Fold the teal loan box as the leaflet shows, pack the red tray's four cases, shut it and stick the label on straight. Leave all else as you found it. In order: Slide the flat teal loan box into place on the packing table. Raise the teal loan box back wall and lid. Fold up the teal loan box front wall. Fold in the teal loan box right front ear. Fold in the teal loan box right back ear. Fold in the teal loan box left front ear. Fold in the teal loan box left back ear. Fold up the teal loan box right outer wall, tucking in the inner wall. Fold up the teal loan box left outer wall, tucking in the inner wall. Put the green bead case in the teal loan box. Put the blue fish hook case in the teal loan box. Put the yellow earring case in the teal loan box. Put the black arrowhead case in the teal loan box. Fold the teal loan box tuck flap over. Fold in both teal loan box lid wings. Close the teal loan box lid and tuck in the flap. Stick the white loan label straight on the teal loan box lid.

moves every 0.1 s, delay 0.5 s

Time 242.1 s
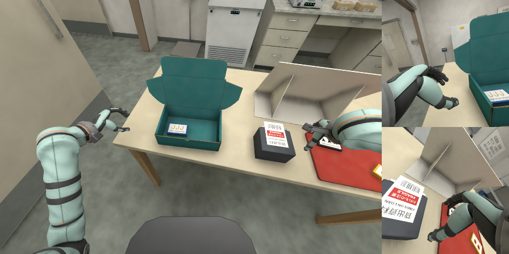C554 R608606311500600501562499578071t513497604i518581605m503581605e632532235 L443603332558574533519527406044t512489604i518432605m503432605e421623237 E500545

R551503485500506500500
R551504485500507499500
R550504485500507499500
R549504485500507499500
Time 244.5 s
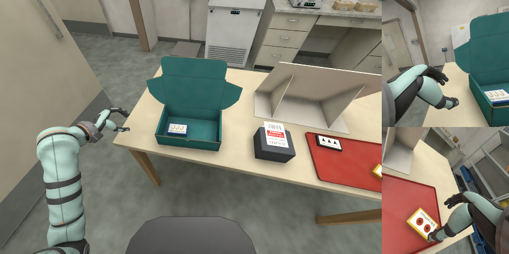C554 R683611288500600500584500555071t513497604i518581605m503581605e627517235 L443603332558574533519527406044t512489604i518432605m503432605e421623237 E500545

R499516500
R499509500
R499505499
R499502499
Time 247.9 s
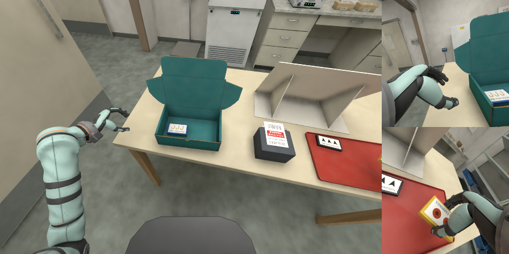C554 R668611294501600500580499561050t513508605i518571605m504572605e625513235 L443603332558574533519527406044t512489604i518432605m503432605e421623237 E500545

R449498513500493501500
R450497514500493500500e505509504
R450498514500492500500e509516505
R449499514500492501500
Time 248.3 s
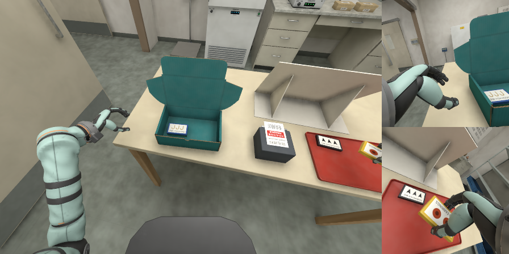C554 R646606300501600501573499569050t513508605i518571605m504572605e621507235 L443603332558574533519527406044t512489604i518432605m503432605e421623237 E500545

R450499513500493501500e530564493
R453498512500494501500e533595491
R454498513501493501500
R451499514500492500500
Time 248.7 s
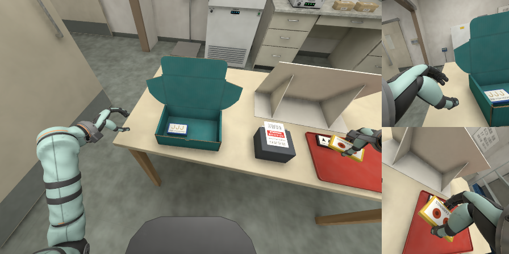C554 R624606307501600500564499576050t513508605i518571605m504571605e624512236 L443603332558574533519527406044t512489604i518432605m503432605e421623237 E500545

R448499515500492500500
R448498514500492500500
R449497513501492500500
R449497513501493500500
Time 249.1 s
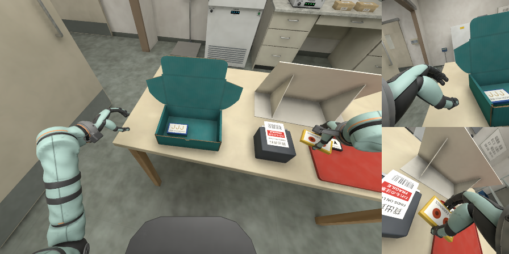C554 R603606313500600500556500583050t513508605i518571605m504571605e634545236 L443603332558574533519527406044t512489604i518432605m503432605e421623238 E500545

R450498513500493500500
R451498513500492501500
R450498513500493501500
R450498513500493500500
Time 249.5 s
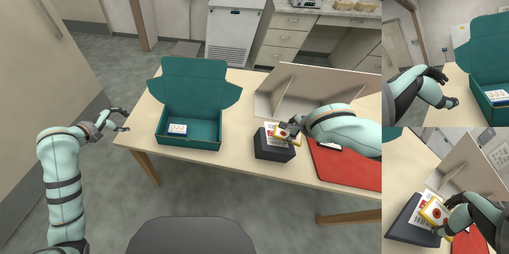C554 R581606320501600500546499589050t513508605i518571605m504571605e629565253 L443603331558574533519527406044t512489604i518432605m503432605e421623237 E500545

R450498513501493500500e462515533
R451498513501493501500e461514529
R451498513500492501500e460509526
R451498513500492501500
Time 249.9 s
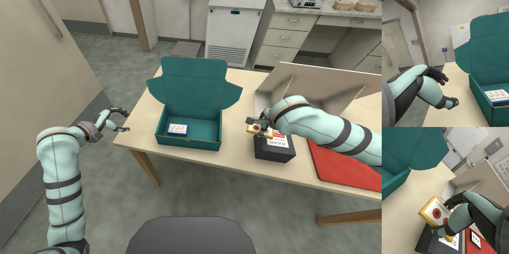C554 R558606327500600500536500593050t513508605i518571605m504571605e616574272 L443603331558574533519527406044t512489604i518432605m503432605e421623237 E500545

R452499513501493501500
R456506512501494501500
R461516510501494501500
R476530506
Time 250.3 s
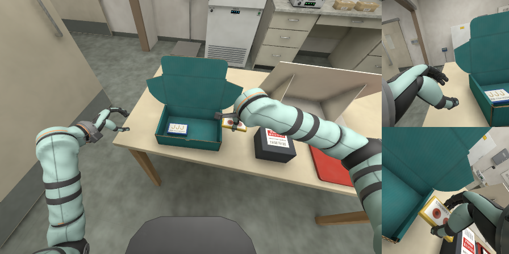C554 R536605333501600500525500597050t513508605i518571605m504571605e599579286 L443603331558574533519527406044t512489604i518432605m503432605e421623237 E500545

R492540503
R500545500500499501500
R502545499
R503533499
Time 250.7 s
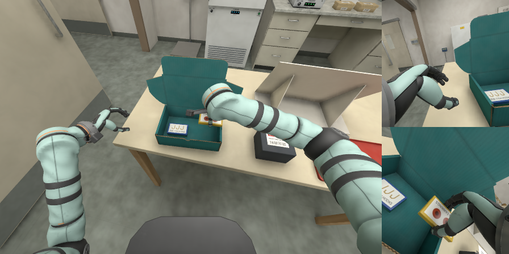C554 R516609339501600500515500599050t513508605i518571605m504571605e582582293 L443603331558574533519527406044t512489604i518432605m503432605e422623237 E500545

R503520499
R502510499
R501504499t501518498i499488499m500495500
Rt500507500i500495500m500498500
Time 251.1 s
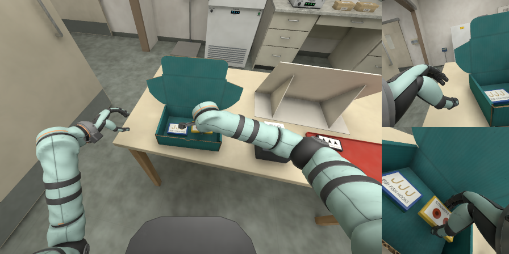C554 R513628340501600500513500599050t513508605i518571605m504571605e580590289 L443603331558574533519527406044t512489604i518432605m503432605e421623237 E500545

R501500499t500499500i500501500m500501500
Rt500499500i500501500m500501500
Rt500499500i500502500m500502500
Rt500498500i500502500m500503500
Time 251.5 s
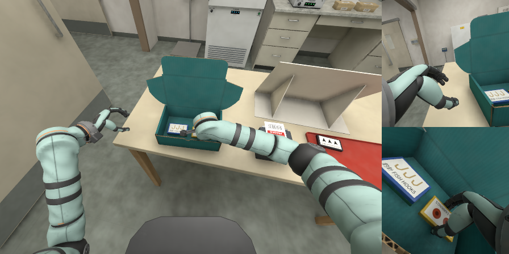C554 R514634340500600500514500599050t513508605i518571605m504571605e580592287 L443603331558574533519527406044t512489604i518432605m503432605e422623237 E500545

Rt500495500i500505500m500506500
Rt500492500i500506500m500509500
Rt500492499m500509500
Rm500508500
R501497499t500499500i500501500m500506500
R501478499t500501500e501491506
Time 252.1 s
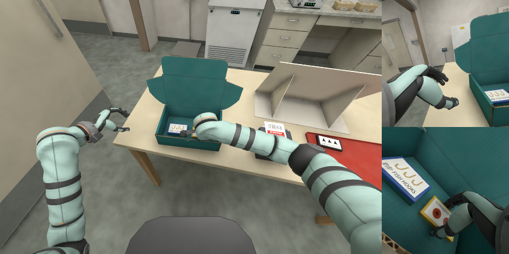C554 R514635340500600500514500599057t513504605i518575605m504575605e580592287 L443603331558574533519527406044t512489604i518432605m503432605e422623237 E500545

R501456499i500501500m500499500e501483511
R501447499m500496500e500481512
R504447499e501480512
R519458497500501499500t500499500
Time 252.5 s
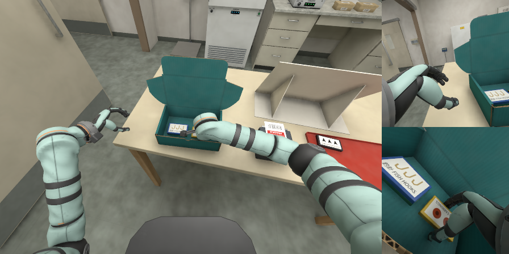C554 R514634340500600500514500599071t513497604i518579605m504584605e580592287 L443603331558574533519527406044t512489604i518432605m503432605e422623237 E500545

R536472495500502499500
R548484494500502500500
R553493493500502500500i500501500
R554498493499503500500
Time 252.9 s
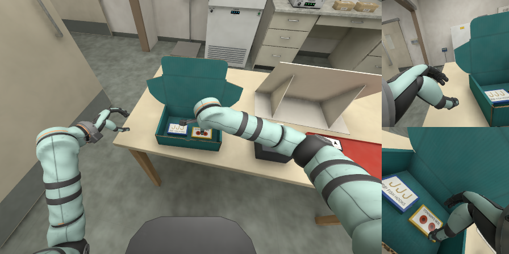C554 R515614340500600500514500599069t513499604i518580605m504582605e581584292 L443603331558574533519527406044t512489604i518432605m503432605e422623237 E500545

R554498493
R554498493500502499500
R554498494500503499500
R553498494
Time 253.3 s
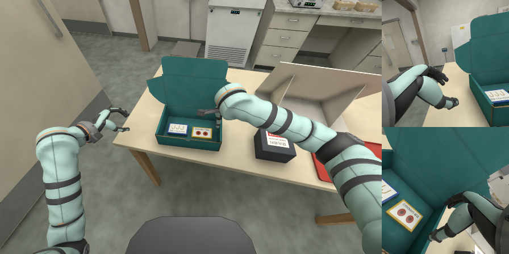C554 R533606338500600501516499599070t513498604i518580605m504581605e597580286 L443603331559574533519527406044t512489604i518432605m503432605e421623237 E500545

R553498493500502500500
R553498493500503500500
R552497494500503499500
R552498494500503499500
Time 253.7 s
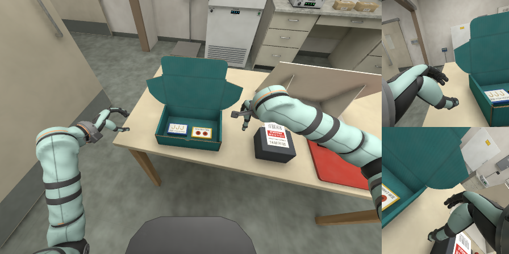C554 R557606335500600501520499598071t513498604i518581605m504581605e615576272 L443603331558574533519527406044t512489604i518432605m503432605e421623237 E500545

R553498493e516479466
R553498493500502500500
R552498493500503500500
R552499493500503499500
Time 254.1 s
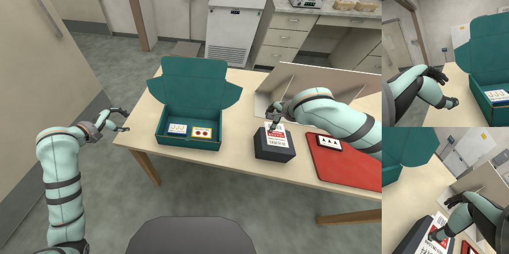C554 R581606332500600501523499597071t513498604i518581605m504581605e628567255 L443603331558574533519527406044t512489604i518432605m503432605e421623237 E500545

R552501493500502499500
R552504493500502500500
R551506493500503500500e502492487
R551506493500503499500e502500490
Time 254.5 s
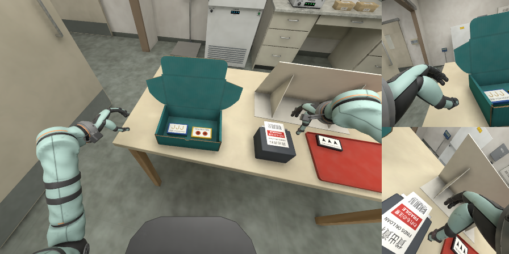C554 R605605329500600501527500596071t513498604i518581605m504581605e634556240 L443603331558574533519527406044t512489604i518432605m503432605e421623237 E500545

R551505493500502499500e502502493
R551505493500502499500
R549505494500503499500
R531504495
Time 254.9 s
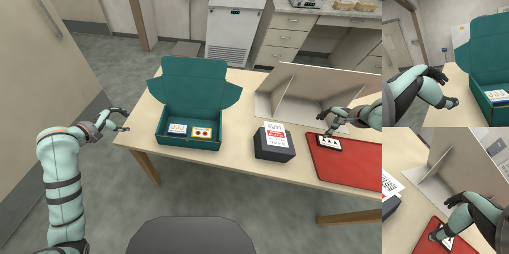C554 R628608326499600500530500595071t513498604i518581605m504581605e635548232 L443603331558574533519527406044t512489604i518432605m503432605e421623237 E500545

hold
R499498499
hold
hold
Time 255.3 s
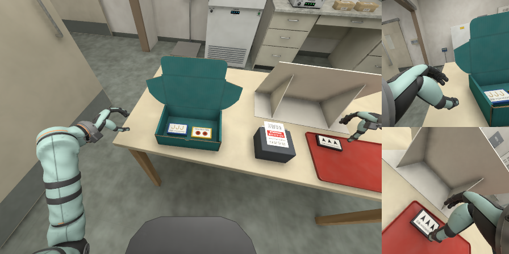C554 R651611324500600500533500594071t513498604i518581605m504581605e635550230 L443603332558574533519527406044t512489604i518432605m503432605e421623237 E500545

hold
R495509496
R490520493
R488524492
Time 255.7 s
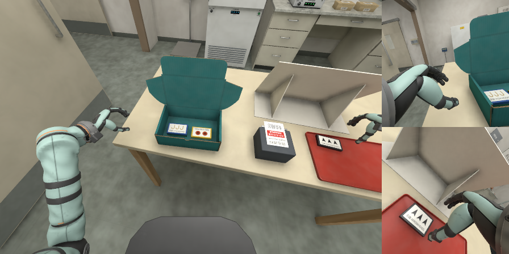C554 R654611323500600500534500594071t513498604i518581605m504581605e635551230 L443603331558574533519527406044t512489604i518432605m503432605e421623237 E500545

R488524493
R488524493
R489522493
R493517495
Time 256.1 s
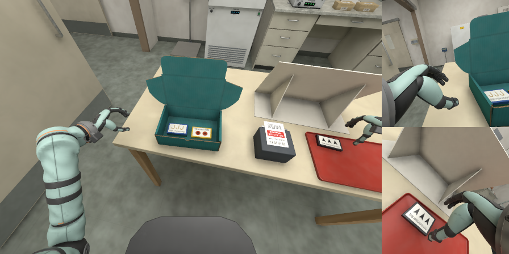C554 R652616322500600500534500594071t513498604i518581605m504581605e635553229 L443603331558574533519527406044t512489604i518432605m503432605e421623237 E500545

R497510498
R499505499
R499503498
R498500495
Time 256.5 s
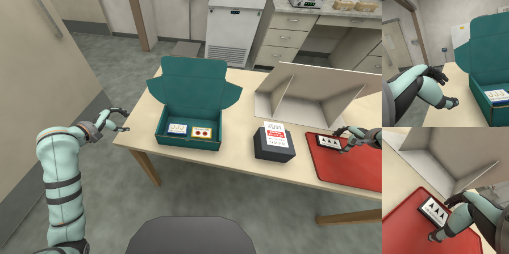C554 R647628319500600500534500594071t513498604i518581605m504581605e635560227 L443603331558574533519527406044t512489604i518432605m503432605e421623237 E500545

R496499491m500500501
R496499489
R496499489
R497496493
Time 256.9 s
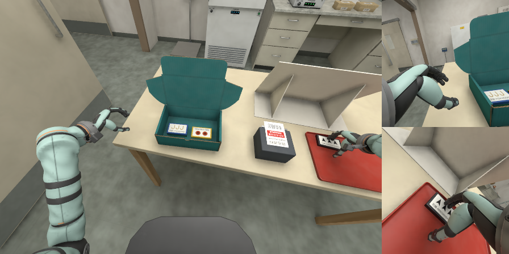C554 R646631319500600500534500594071t513498604i518581605m504581605e634563227 L443603332558574533519527406044t512489604i518432605m503432605e421623237 E500545

R499491498
R502483507
R504478514
R505477518
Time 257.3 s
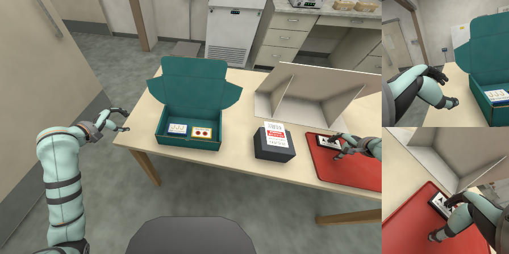C554 R645631315501600501534499594072t513498604i518581605m504583605e635561224 L443603332558574533519527406044t512489604i518432605m503432605e421623237 E500545

R505478517
R503486509
R501494502
R499497499
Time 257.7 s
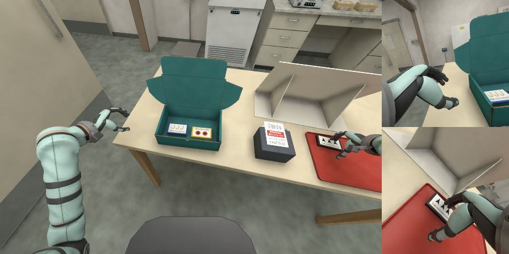C554 R646626318500600500534500594071t513498604i518581605m504582606e635557226 L443603332558574533519527406044t512489604i518432605m503432605e421623237 E500545

hold
R499498499
hold
R506498500
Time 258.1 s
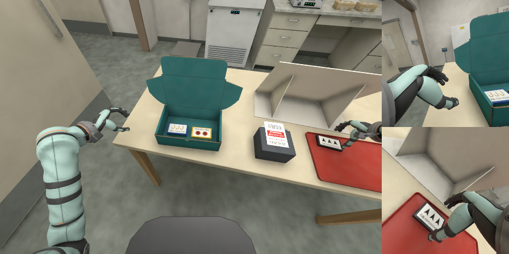C554 R648620323500600500534500594071t513498604i518581605m504582606e635556230 L443603331558574533519527406044t512489604i518432605m503432605e421623237 E500545

R517498502
R518507501t500503501i500499501
R508524499t500509501i499495501m500498500
R501527498t500502500i500498500
R499518498t500504500i500499500m500499500
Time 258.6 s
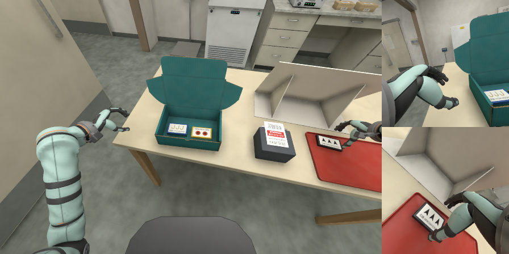C554 R648620323500600500534500594071t513498604i518581605m504582606e635556230 L443603331558574533519527406044t512489604i518432605m503432605e421623237 E500545

R498508497t500511500i500494500m500496500
R498504495t500498500i500500499m500499500
R498503495
R498502496
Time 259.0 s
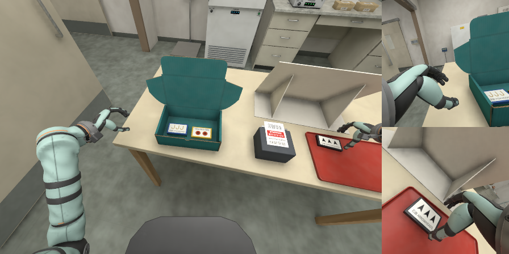C554 R654627324500600500534500594064t513502605i518578606m504581606e634564232 L443603331558574533519527406044t512489604i518432605m503432605e421623237 E500545

R498503497i500502500
R499504498
R499502499t500504500i500492501m500495500
R500500501t500510500i500487501m500489500
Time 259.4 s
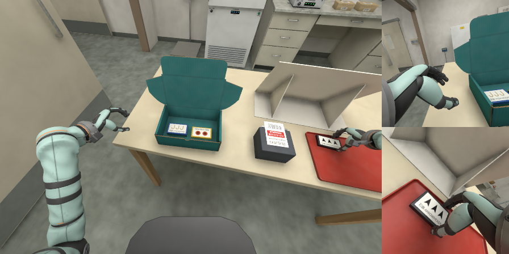C554 R654632322500600500534500594059t513506605i518576605m504578606e634566231 L443603331558574533519527406044t512489604i518432605m503432605e421623237 E500545

R500499501t500510500i500488500m500488500
Rt500499500i500502500m500501500
R499496499t501507500i500498500m500503500
R499492499t501516499i499492499m500500499
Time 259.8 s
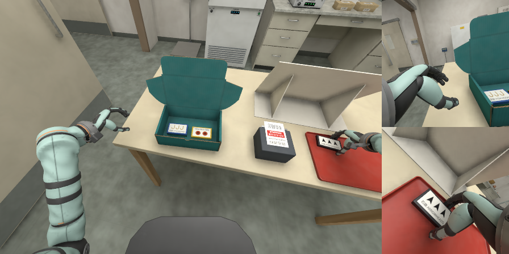C554 R653634322500600500534500594065t513501605i518579605m504579605e633567231 L443603331558574533519527406044t512489604i518432605m503432605e421623237 E500545

R499482499t501519498i499488499m500495499
R499470499i499487499
R499471499t501520497i500483498m500492499
R498485499m500491499
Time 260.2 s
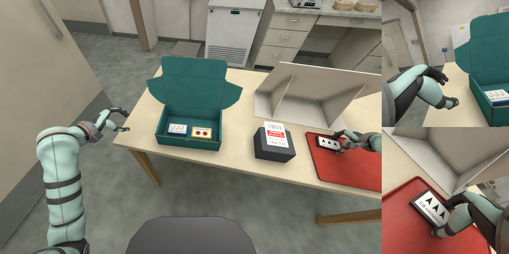C554 R654634322500600500534500594054t513505605i518572606m504572605e633567231 L443603332558574533519527406044t512489604i518432605m503432605e421623237 E500545

Rm500492499
Ri499485498
hold
R491489500
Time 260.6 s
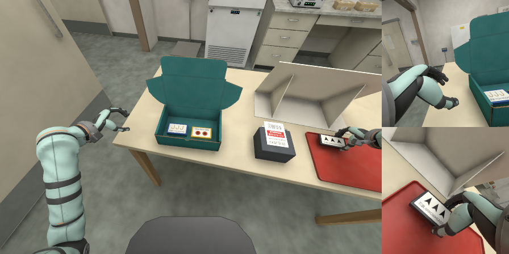C554 R653625322500600500534499594051t513508605i517572606m503572605e634560230 L443603331558574533519527406044t512489604i518432605m503432605e421623237 E500545

R477473501500499500500
R466463502500498500500
R460463503500498500500
R456471504500498500500
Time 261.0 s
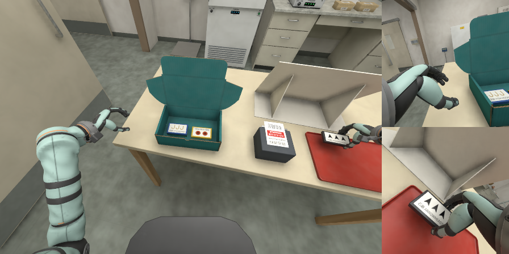C554 R653624322500600500534500594050t512508605i518571605m503571605e635559230 L443603331558574533519527406044t512489604i518432605m503432605e421623237 E500545

R452481505500498501500
R449490505500498501500
R448495505500498501500
R448497505500497500500
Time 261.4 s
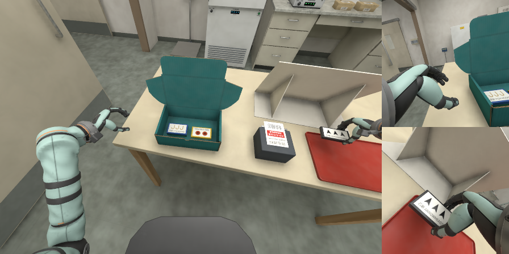C554 R642613324501600500532499595050t512507605i517571605m503571605e635547230 L443603331558574533519527406044t512489604i518432605m503432605e421623237 E500545

R447497505500497500500
R447497505500498501500
R447498505500498501500
R447498505500497500500
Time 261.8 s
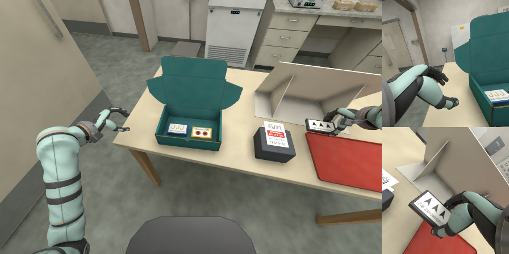C554 R621606326501600500529500596050t512507605i517570605m503571605e635548235 L443603332558574533519527406044t512489604i518432605m503432605e421623237 E500545

R448497505500497500500
R448497505500497501500
R448498505500497501500
R447498505
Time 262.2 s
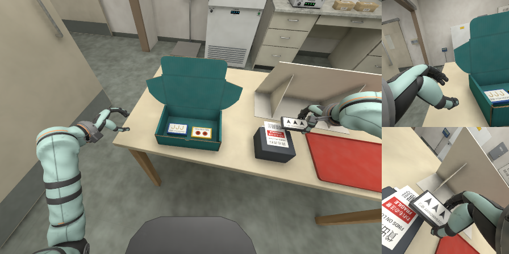C554 R598606329500600500526500596050t512507605i517570605m503571605e632560246 L443603331558574533519527406044t512489604i518432605m503432605e421623237 E500545

R448497505501498501500e468520537
R448498505501497501500
R448498504500497500500
R448497504500498500500
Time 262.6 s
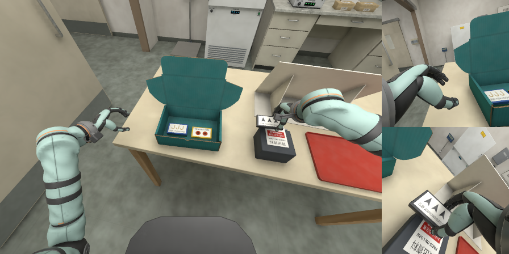C554 R575606332500600500522500598050t512507605i517570605m503571605e624570262 L443603331558574533519527406044t512489604i518432605m503432605e421623237 E500545

R448498505500498500500
R449500505500497501500
R450503504500497501500
R460515503
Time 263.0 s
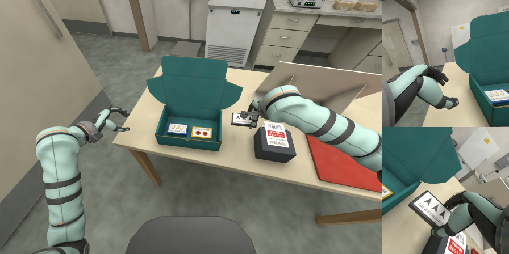C554 R552606335500600501519499598050t512507605i517570605m503571605e609577278 L443603331558574533519527406044t512489604i518432605m503432605e421623237 E500545

R477531502501499500500
R491541500
R499546499
R502539499
